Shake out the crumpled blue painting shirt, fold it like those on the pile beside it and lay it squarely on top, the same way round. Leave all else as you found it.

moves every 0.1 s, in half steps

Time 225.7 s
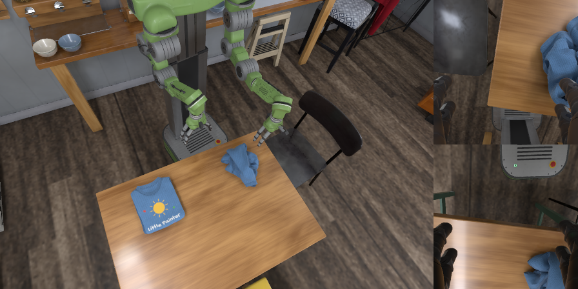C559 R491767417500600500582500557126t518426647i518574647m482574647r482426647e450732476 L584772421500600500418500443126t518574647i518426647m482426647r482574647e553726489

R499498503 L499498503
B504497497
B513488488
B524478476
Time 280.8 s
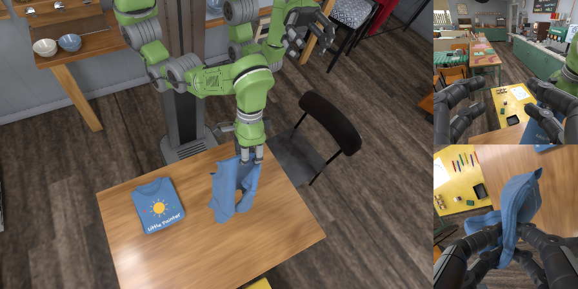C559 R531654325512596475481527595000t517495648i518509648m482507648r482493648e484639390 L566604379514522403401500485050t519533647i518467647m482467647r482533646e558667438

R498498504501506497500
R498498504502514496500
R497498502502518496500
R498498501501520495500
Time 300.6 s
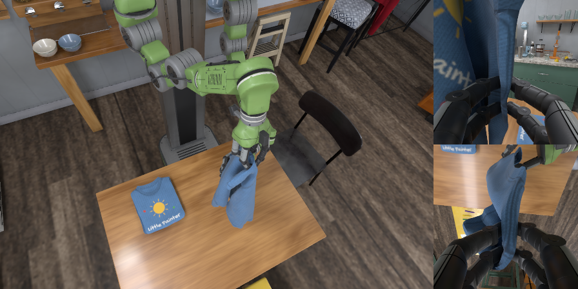C559 R532654325511597477584503554000t517495648i518509648m482507648r482493648e484635390 L521720342429500429429499571001t519507648i518490649m482490648r482506649e540716460

Lt500486493i500520490m500517492r500483491
Lt500476487i500534480m500531482r500470480
Lt500469481i500543471m500541472r500461470
hold
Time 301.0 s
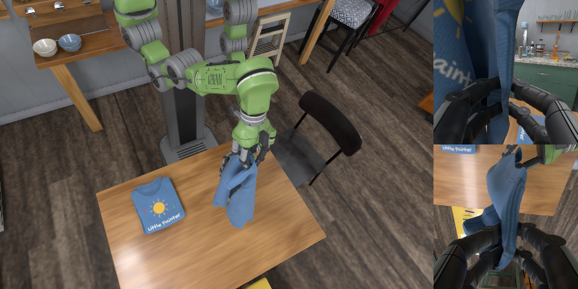C559 R532654325511597477584503554000t517495648i518509648m482507648r482493648e484635390 L521720342429500429429500571000t519506648i518491648m482490648r482506648e540716460

Lm500540473
Li500542471
hold
hold
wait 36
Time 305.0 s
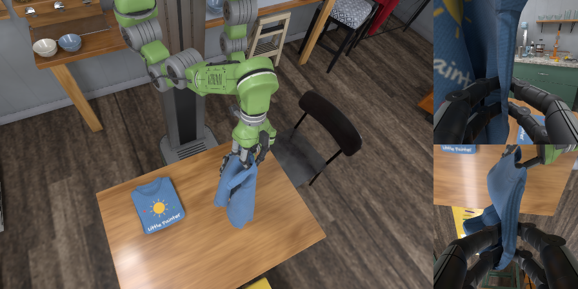C559 R532654325511597477584503554000t517495648i518509648m482507648r482493648e484635390 L521720342429500429429499571000t519506648i518490648m482490648r482506648e540716460

hold
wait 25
R496498505499504498500 L507498508501498497500
R494500506500510496500 L517496513500498496500
R492500507499514494500 L522494517501498495500
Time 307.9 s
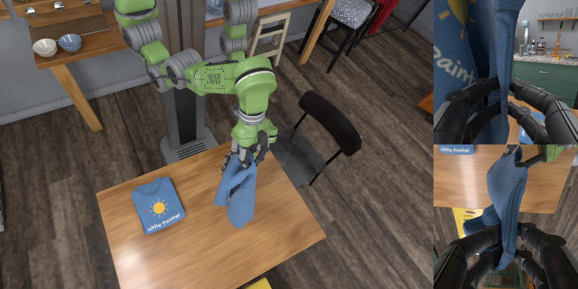C559 R532654325512596476587502550000t517495648i518509648m482507648r482493648e484636391 L524720344430502428428501570000t519506648i518490648m482490648r482506648e540717461

R491502508500516493500 L525492518501498495500
R491502508501518495500e497514499 L527492519502498492500
R492504507501520495500e499518498 L529492518504498491500
R492502507500520493500 L530492519503498489500
